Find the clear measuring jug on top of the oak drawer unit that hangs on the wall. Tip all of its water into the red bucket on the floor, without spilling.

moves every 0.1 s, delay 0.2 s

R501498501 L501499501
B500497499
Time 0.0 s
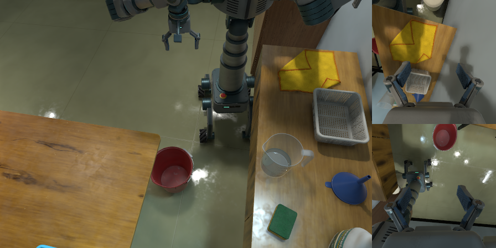C559 R484661424500600500400500501096e426642465 L663654460500600500600500500096e597630431

B502490495
B503481490
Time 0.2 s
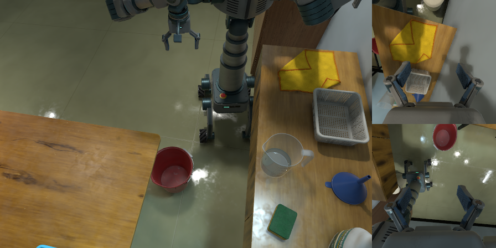C559 R484660424500600500400500501096e426642465 L663654460500600500600500500096e597630431

B504471485
B506461480
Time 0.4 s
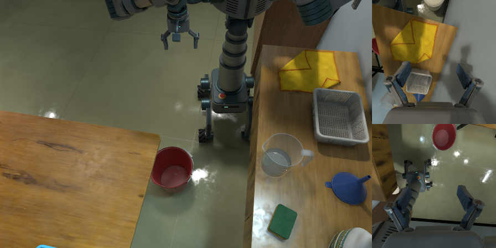C559 R482660424499600500400499502096e424642465 L661655459499600500600501498096e594630430

B507453476
B508447473
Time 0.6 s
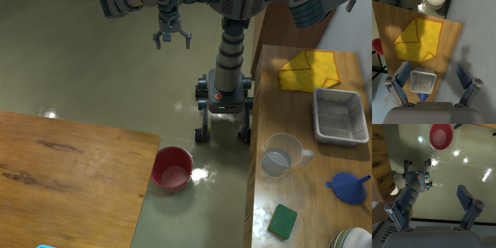C559 R473660425499600500400499504096e417642468 L653655455499600500600501496096e586630429

B508443470
B509439467
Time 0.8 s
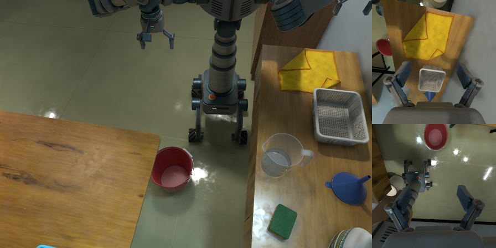C559 R457660426500600500400500508096e404642472 L638654450500600500600500492096e571630427

B509435465
B509433465
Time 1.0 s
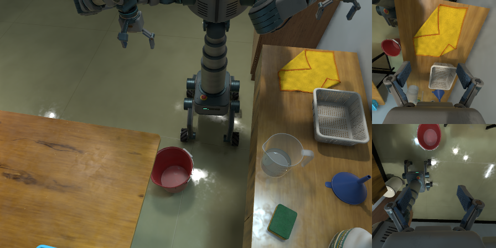C559 R439661429500600500401500513096e389642477 L620654444500600500599500487096e554630424

B509433465
R500499502 B509434465
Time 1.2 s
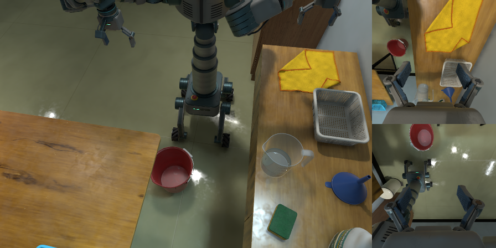C559 R420660434500600500402500518096e373642483 L602654438500600500598500482096e535630422

B508437467
B508441469
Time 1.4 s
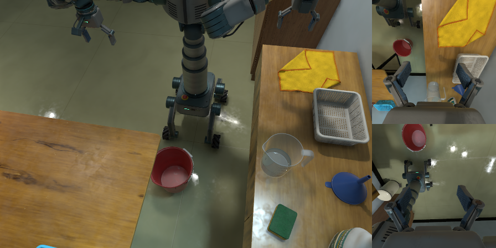C559 R400660439500600500403500524096e357642491 L582654434500600500597500477096e516630421

B508447472
B507453475
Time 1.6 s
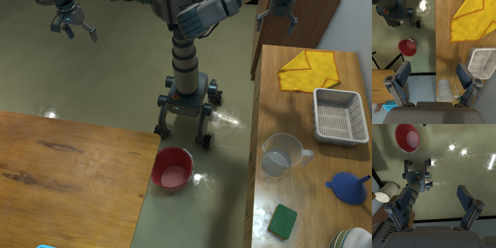C559 R382661445500600500404500528096e341642499 L564654431500600500596500472096e497630421

B505461479
B504470484
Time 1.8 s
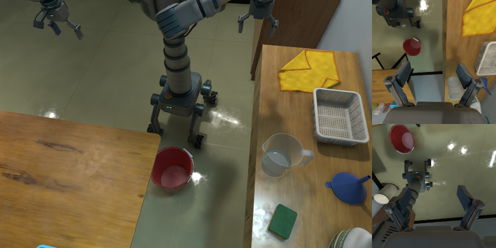C559 R367661451501600500405501532096e329642507 L548654429501600500595499468096e480630422

B504479489
B502488493
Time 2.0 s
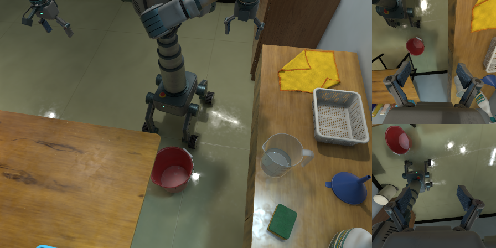C559 R357661456501600500406501535096e319642512 L537654428501600500594499465096e469630423

hold
hold
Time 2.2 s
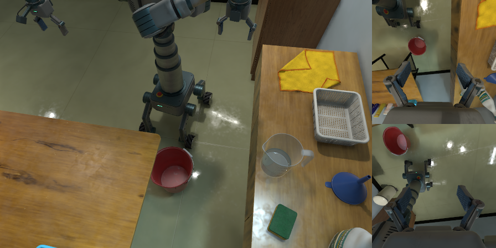C559 R352661458501600500407501537096e314641515 L532654428501600500593499464096e462630423

hold
hold
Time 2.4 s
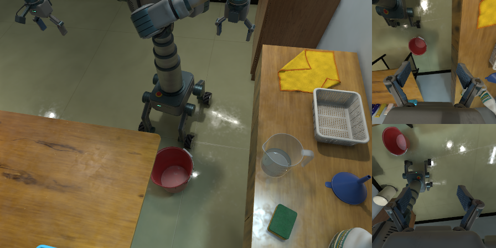C559 R352661458500600500407500537096e313641516 L532654428500600500593500463096e461630423

hold
hold
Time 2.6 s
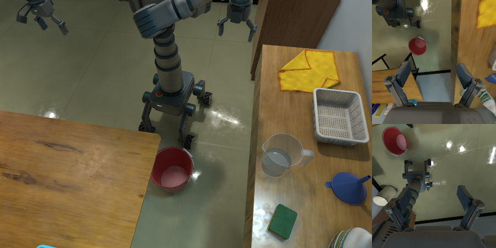C559 R354660458500600500407500537096e314641516 L533654427500600500593500463096e461630424

hold
hold
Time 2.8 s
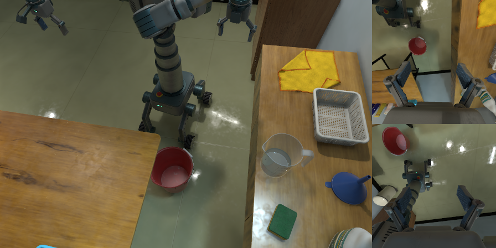C559 R353660458500600500407500537096e313642517 L533654427500600500593500463096e460630424

hold
hold
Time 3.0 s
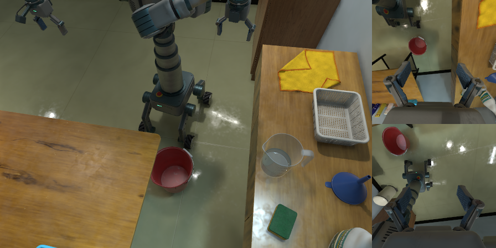C559 R352661458500600500407500537096e313642518 L532654428500600500593500463096e460630424

R502500500 L502501500
R501507500e499509497 L501508500e495504503
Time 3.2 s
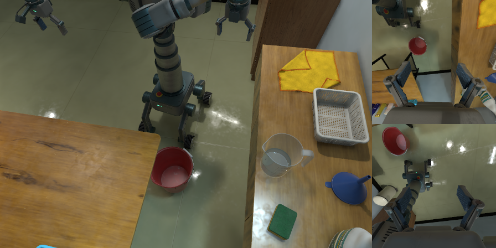C559 R352661458500600500407500537096e313642518 L532654428500600500593500463096e460630424

R501517500e498518497 L501516500e493508504
R500523500501500500500e498523497 L500522500501500500500e494515502
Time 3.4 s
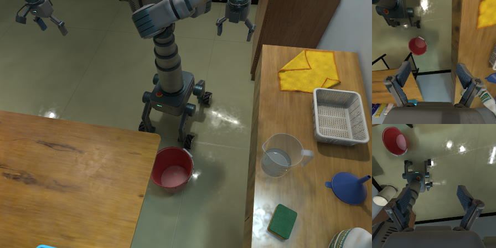C559 R352661458500600500407500537096e313642517 L532655428500600500593500463096e460630424

R501524500e497524497 L500524499e494518500
R502522501e497524497 L501523500e495518499
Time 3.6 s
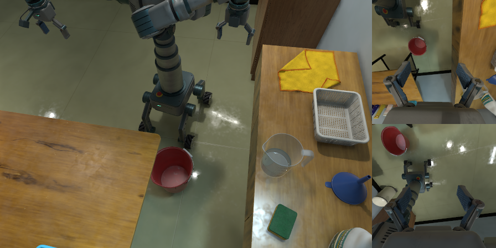C559 R352667458500600500407500537096e313646517 L532660427500600500593500463096e458632425

R502517501e498522497 L502519502499500500500e497516498
R502511502499500500500e498518496 L502512503e499512499
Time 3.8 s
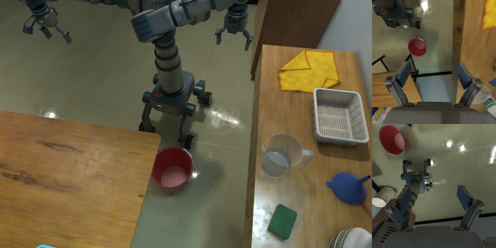C559 R352672458500600501407500537096e312651517 L532665427500600501593500463096e457635425

R502502502 L502504502e500504501
hold
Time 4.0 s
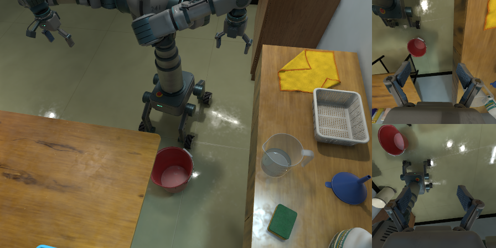C559 R352676458500600501407500537096e311656516 L532669427500600500593500463096e457639425

hold
hold
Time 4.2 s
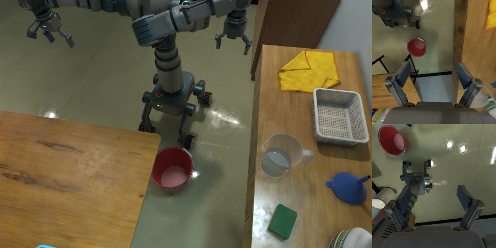C559 R352676458500600500407500537096e311658516 L532670427500600500593500463096e457639425

hold
L502500498500498500460
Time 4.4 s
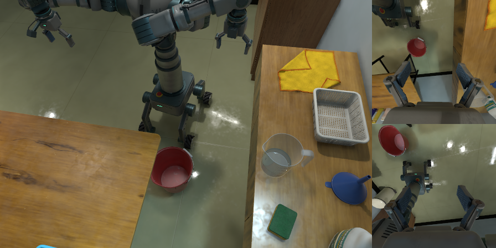C559 R352676458500600500407500537096e311658516 L532670428500600500593500463096e457639425

L504501496501495500460
L507502493503491499460
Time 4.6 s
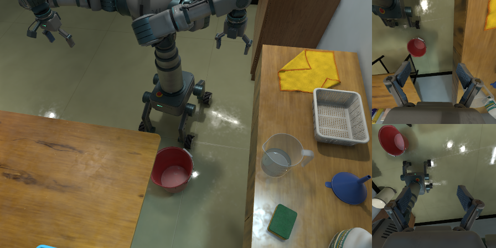C559 R352676458501600500407500537096e311658516 L532670427500600500593500464096e457639425

L510504490504486499460
L512505486506481499469e513515485
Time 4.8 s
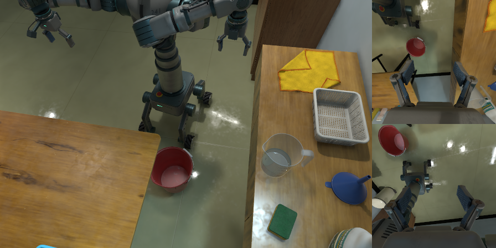C559 R352676458501600500407500537096e311658516 L533670426501600502595500469076e458640424

L515506483508477499500e513506489
L517506480508475500500e516494493
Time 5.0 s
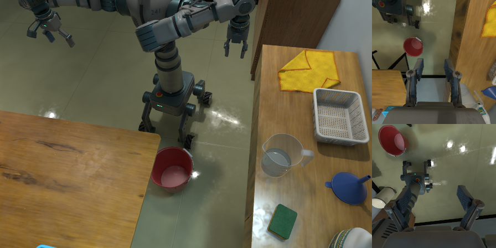C559 R352676458501600500407501537096e311658516 L535671424501600506598500481040e460643421

L518505479508473500500e520486495
L518505479508473501500e523482496
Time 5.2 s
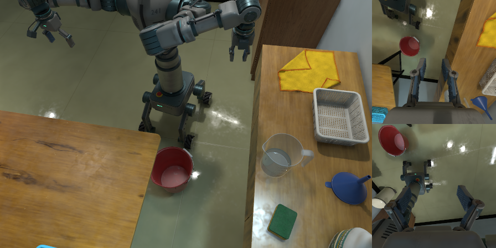C559 R352676458501600500407500537096e311658516 L538673420500599513600500499036e463644419

L518506480507474502500e527481496
L518506480507474502500e532481496
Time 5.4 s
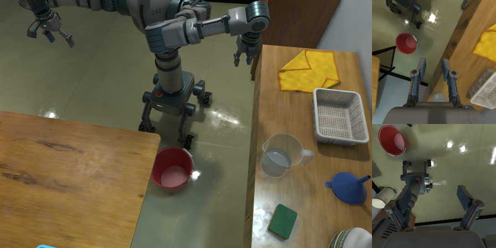C559 R352677458501600500407500537096e311658516 L542674415496598519598500520036e468641418

L517507480507473503500e536481497
L516506480506473504500e539481499
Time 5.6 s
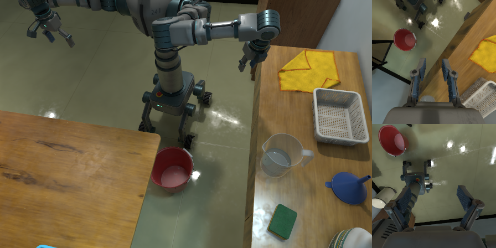C559 R352676458501600500407500537096e311658516 L546676410490597524592500539036e474637417

L515505481505474505500e542481501
L515504480505474506500e546483502
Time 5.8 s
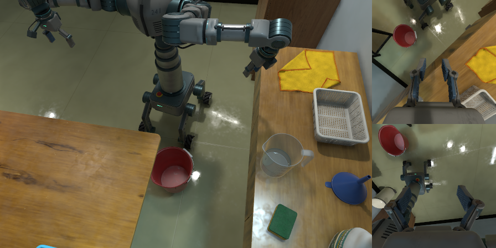C559 R352676458501600500407500537096e311658516 L550677406482595527582500557036e482633416

L515504479505473506500e549485504
L516505479504473507500e550489506
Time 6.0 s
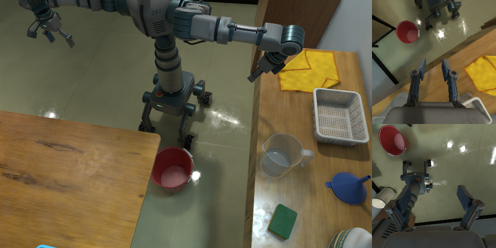C559 R353676458501600500407500537096e311658516 L553679401473593526570500572036e492629417

L516506479503473507500e550493507
L517506479502473508500e549497508
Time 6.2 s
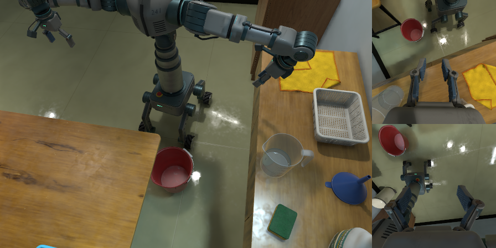C559 R353676458501600500407500537096e311658516 L556680396463590524553499585036e502625418

L517506479501473508500e545503507
L516505480500473508500e541504508
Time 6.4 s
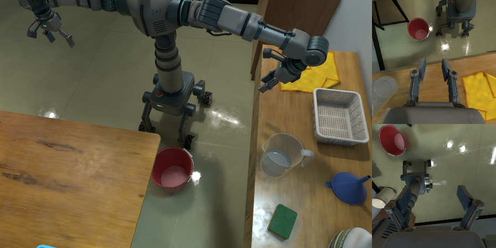C559 R353676458501600500407500537096e311658516 L560682392454587518535499594036e513624420

L515504479500473509500e536506509
L515504478499473509500e531509506
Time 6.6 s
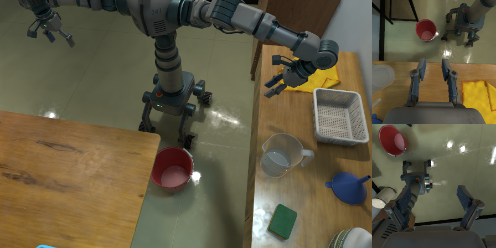C559 R353676458500600500407500537096e311658516 L564683387446584509516499599036e524624422

L515505477498473508500e524509505
L515504477497473508500
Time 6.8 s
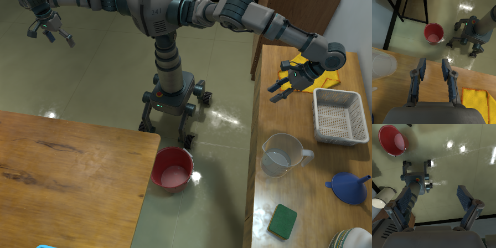C559 R353676458500600500407500537096e311658516 L568685382440580498496499600036e532625424

L515503477496472508500
L516502477495472508500
